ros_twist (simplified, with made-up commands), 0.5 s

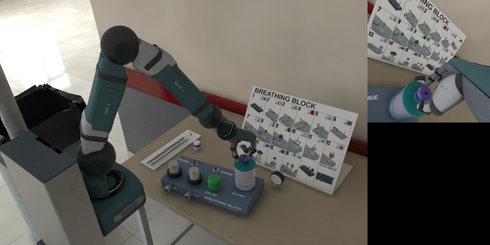R 475 -230 181, 0 -1 -100, 86 -51 1, 22, tips 12 21 125, 19 72 125, 7 44 70. Base. Camera -354 -816 996, 58 61 -54, 66 -74 -12

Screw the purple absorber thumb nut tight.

twist: {linear: {x: 0.000, y: 0.000, z: 0.000}, angular: {x: 0.00, y: 0.00, z: 0.00}}
gripper: {position: 0.000}
thumb: {thumb_x: -0.005, thumb_y: 0.032, thumb_z: 0.000}
index: {index_x: 0.006, index_y: -0.030, index_z: -0.003}
middle: {middle_x: 0.000, middle_y: 0.000, middle_z: 0.000}
cmd_vel: {linear: {x: 0.000, y: 0.000}, angular: {z: 0.000}}
